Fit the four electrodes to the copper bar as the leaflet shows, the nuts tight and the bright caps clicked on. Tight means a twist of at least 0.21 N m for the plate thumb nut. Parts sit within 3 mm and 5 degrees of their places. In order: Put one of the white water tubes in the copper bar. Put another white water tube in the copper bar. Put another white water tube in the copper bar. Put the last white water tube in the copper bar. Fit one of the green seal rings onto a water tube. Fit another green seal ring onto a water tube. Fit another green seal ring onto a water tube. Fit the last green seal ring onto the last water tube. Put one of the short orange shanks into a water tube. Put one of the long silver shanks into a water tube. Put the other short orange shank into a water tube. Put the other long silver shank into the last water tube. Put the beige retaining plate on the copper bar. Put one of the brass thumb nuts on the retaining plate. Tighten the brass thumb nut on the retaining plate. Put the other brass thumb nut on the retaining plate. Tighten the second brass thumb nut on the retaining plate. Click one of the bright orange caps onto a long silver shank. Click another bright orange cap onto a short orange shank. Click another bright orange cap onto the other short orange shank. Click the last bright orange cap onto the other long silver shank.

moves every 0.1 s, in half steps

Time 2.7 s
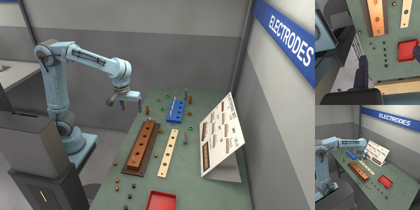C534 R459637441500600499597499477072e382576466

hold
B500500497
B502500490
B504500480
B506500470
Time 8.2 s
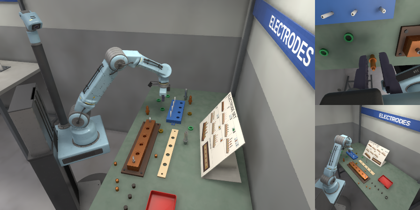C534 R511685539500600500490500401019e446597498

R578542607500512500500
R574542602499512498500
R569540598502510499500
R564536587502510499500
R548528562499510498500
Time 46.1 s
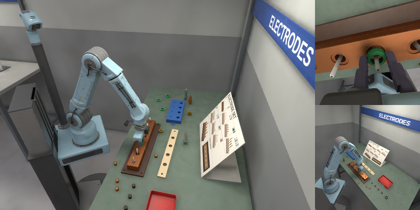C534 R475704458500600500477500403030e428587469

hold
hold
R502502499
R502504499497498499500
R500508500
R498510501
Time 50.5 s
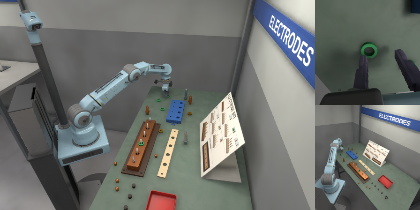C534 R520712601512599497477500403044e457640546

R511514528
R505506511
hold
hold
R500498500
hold
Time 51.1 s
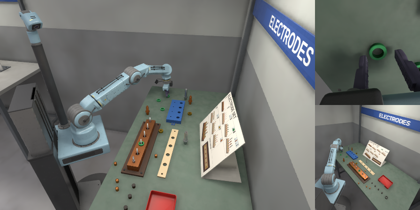C534 R521714604513599497477500403044e457646549

R500500500
R502512499
R502526496500500500460
R501522494500500500460
R499508496500500500460
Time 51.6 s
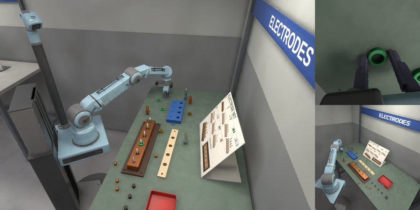C534 R521717603513599497477500403031e458647549

R501502497500500500465
hold
hold
hold
hold
hold
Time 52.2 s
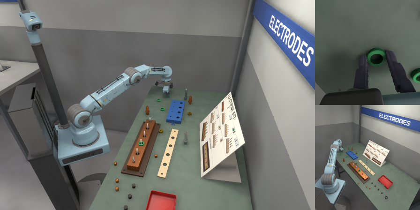C534 R521717603513599497477500403030e458647549

R494486487
R490470471
R483456449
R477454432
R470448414
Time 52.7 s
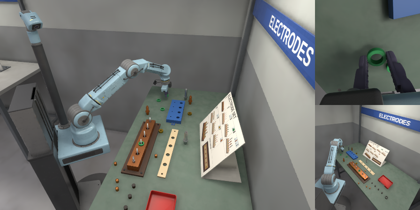C534 R517708590513599498477501403030e455630541

R467444402
R464444394
R465446392
R463448393
R463450393e458428422
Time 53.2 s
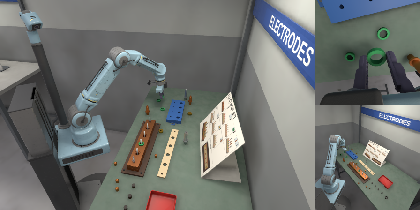C534 R508695564513599498477501403030e445604521

R463452390
R464454387
R463460390
R464462387
R463468386
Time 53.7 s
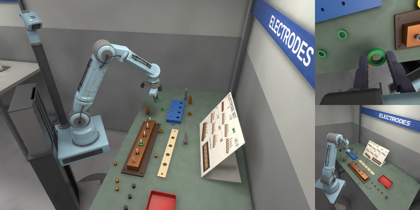C534 R498683533513599498477501403030e431588501

R462472384
R462484384
R462496384
R463520390
R467552402
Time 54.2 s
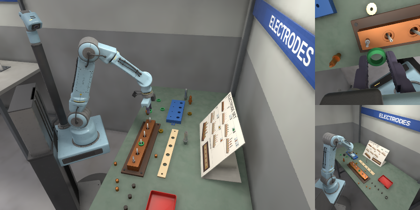C534 R486682499513599498477501403030e417581488

R477578429
R489594462
R497584488
R499560498
R498530501
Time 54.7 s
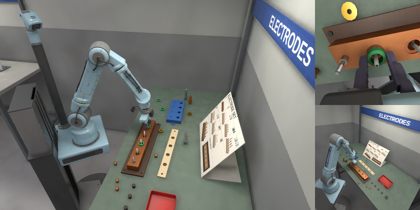C534 R484703492512599497477500403030e429586486

R498512501
hold
hold
hold
R503502501
R503506501498502501500
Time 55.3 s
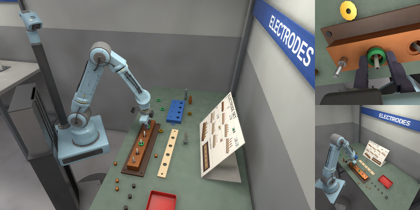C534 R484704492512599497477500403030e430586487

R500510500
R500510500
R500506500
hold
hold
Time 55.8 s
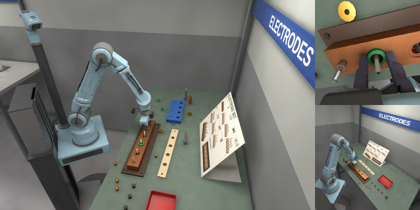C534 R484705492512599496476499403030e432587487

R501500502501500502514
R499500503
hold
hold
hold
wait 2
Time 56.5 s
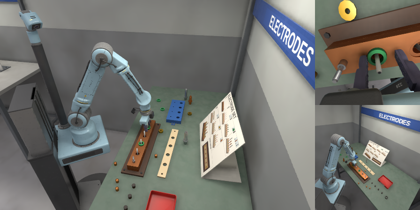C534 R484705492511599497476500403044e432587487

R501478502
R502452506
R504422517
R508404533
R513422571501500502500
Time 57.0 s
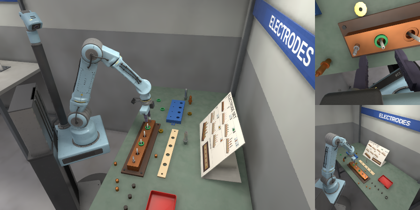C534 R485687498511599497476500403044e421582488

R520460604501500504500
R526494624502498506500
R524512628e551526541
R523524622502500503500
R524534621502500503500
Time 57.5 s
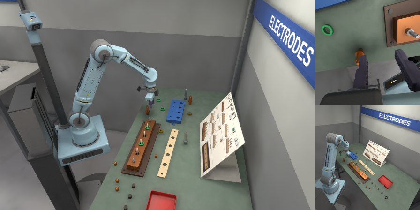C534 R492688531507600498476500403044e429587498

R523540622502500503500
R522542617502500503500
R524544616
R524548616501500502500
R521552615501500504500
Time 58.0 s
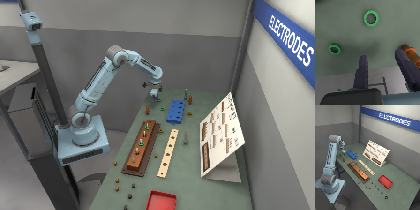C534 R498701564504600499476500403044e444601518

R522552610
R522554606502498503500
R518550593
R514538565
R508524538503500501500
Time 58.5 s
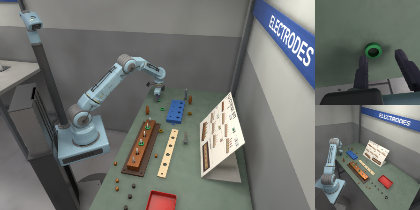C534 R502713587502600499477500403044e452621536

R505510516
hold
R500498500500500500500
hold
hold
R499516498
